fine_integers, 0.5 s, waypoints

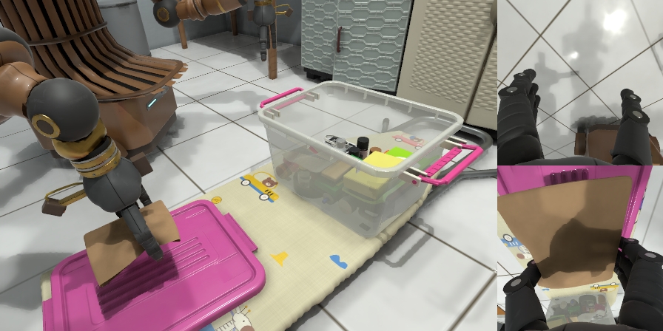R 331 -549 171, 10 10 -99, -65 76 1, 97, tips 0 -58 145, 23 56 147, 0 56 147, -23 57 147. L 459 237 248, 0 0 -100, 0 -100 0, 126, tips 0 76 145, 23 -74 147, 0 -74 147, -23 -74 147. Camera 594 -877 539, -18 80 -57, 98 15 -9
33069,-54897,17060,-10409,28253,813,9671,0,-5814,14505,2303,5588,14685,0,5627,14695,-2303,5697,14672,45861,23654,24760,31414,5,-8,12610,0,7575,14485,2303,-7409,14652,0,-7409,14652,-2303,-7409,14652

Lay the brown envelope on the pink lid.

28522,-58817,10672,-10179,28263,707,9725,0,-5783,14506,2303,5557,14688,0,5606,14704,-2303,5593,14687,45863,23678,24774,31421,-13,-2,12610,0,7575,14485,2303,-7410,14652,0,-7409,14652,-2303,-7409,14652
